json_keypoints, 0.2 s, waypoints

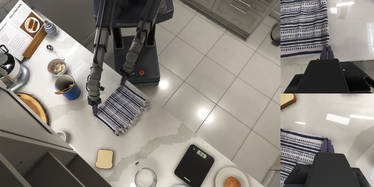R 788 -321 23, 46 -16 -87, -60 -78 -17, 2. L 600 -128 24, 35 -34 -87, -70 -71 0, 3. Camera 1161 -50 1343, -34 3 -94, 9 100 0
{"right": {"points": [733.0, -301.6, 127.9, 794.9, -312.5, 25.1, 781.7, -329.7, 21.3]}, "left": {"points": [558.1, -86.6, 128.4, 592.3, -136.1, 24.0, 608.5, -119.8, 24.1]}}

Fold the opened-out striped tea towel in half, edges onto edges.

{"right": {"points": [727.2, -306.0, 127.8, 790.6, -316.2, 25.7, 776.1, -335.2, 21.4]}, "left": {"points": [551.4, -90.9, 128.6, 585.8, -142.2, 24.9, 603.6, -124.3, 25.1]}}
